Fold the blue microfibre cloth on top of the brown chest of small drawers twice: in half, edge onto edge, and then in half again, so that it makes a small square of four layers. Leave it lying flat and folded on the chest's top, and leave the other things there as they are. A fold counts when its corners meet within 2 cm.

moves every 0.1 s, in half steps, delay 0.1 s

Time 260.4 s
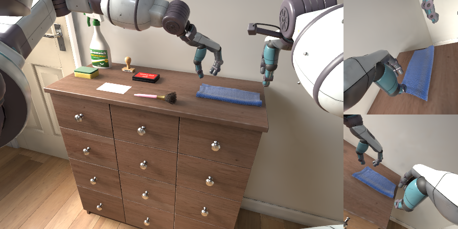C531 R575561406507598521528478593044t521526653i530591655m506591655e560545259 L538579457511599507406513467037t521471653i530413654m506413655e393517465

R484484442 L497516497497536503500
R484486442 L497518497497538503500
R486490446 L497520499497538503500
R486490452 L499520496497536503500
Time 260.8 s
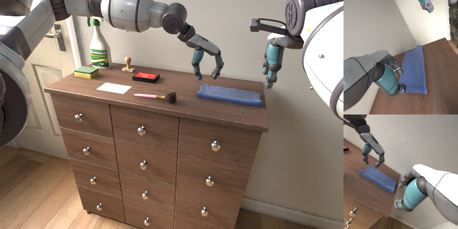C531 R572558396507598521528478593044t521526653i530591655m506591655e559544251 L537582457510599504401510490037t521471653i530413654m506413655e392520466

R486494454 L499522496495536504500
R489492455 L499524496495536504500
R490494459 L499522496497534503500
R491494467 L499518496499528503500
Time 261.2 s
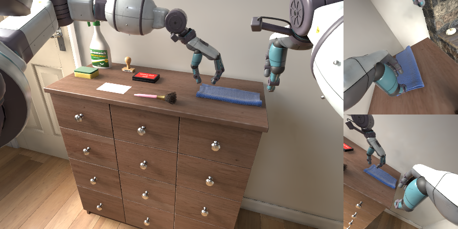C531 R569556385507598521528478593044t521526653i530591655m506591655e558544240 L537587455508600499402508518037t521471653i530413654m506413655e395527468

R495496480 L499510498498518501500
R497498492
hold
hold
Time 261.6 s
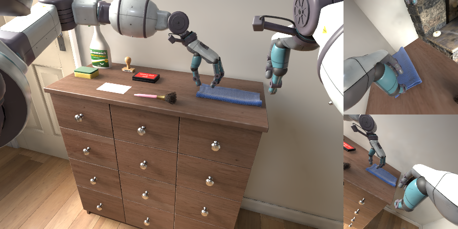C531 R568555381507598521528478594044t521526653i530591655m506591655e558545238 L536589455507600498405508529037t521471653i530413654m506413655e396528468

L500502500
L503512497501502502500
L507524496501506502500
L509530495501506502500
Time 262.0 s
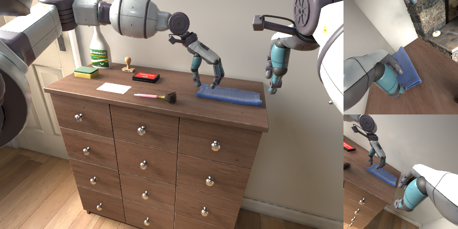C531 R568555381507598520528479594044t521526653i530591655m506591655e558544238 L537590455506600498405507530037t521471653i530413654m506413655e396529468

L507528496500504500500
L503520497
L499512498
L500508500m500499500
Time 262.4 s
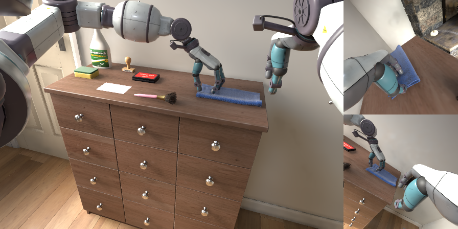C531 R568555381507598520528479594044t521526653i530591655m506591655e558544238 L538595454506600498406507532037t521471653i530413654m506413655e398530469

L500508500
hold
Lt501501500
hold
Lm500499500
hold
Lt501501501
Lt501500501m500500501
Lt500496500i500504500m500504500
Lt500495500
Lt500495500i500504500m500505500
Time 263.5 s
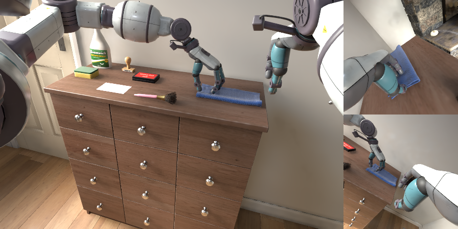C531 R568555381507598520528478594044t521526653i530591655m506591655e558544238 L538595454506600498406507532035t521470653i530414654m506415654e399530469

Lt500496500i500505500m500505500
Lt500496500
Lt500496500i500505500m500505500
Lt500496500i500505500m500505500
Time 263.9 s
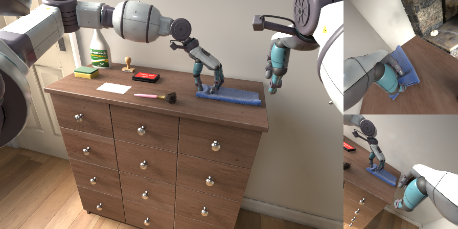C531 R568555381507598520528478594044t521526653i530591655m506591655e558544238 L538595454507600498406507532026t521466653i530419655m506419654e398530469

Lt500496500i500505500m500505500
Lt500495500i500505500m500505500
Li500506500m500505500
Lt500495500i500506500m500505500
